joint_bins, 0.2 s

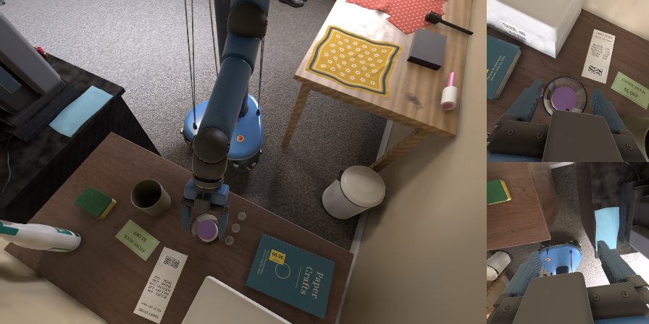R joints 0 48 64 0 -113 0, 683 -216 1144, 0 0 -100, 0 -100 0, 94. L joints 13 32 54 -2 -46 4, 741 377 973, 62 17 -77, 28 -96 1, 83. Torso joints 830. Camera 790 501 1566, -39 -18 -90, -46 89 2

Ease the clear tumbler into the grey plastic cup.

128 128 128 128 128 128 255 128 128 128 128 128 128 254 128
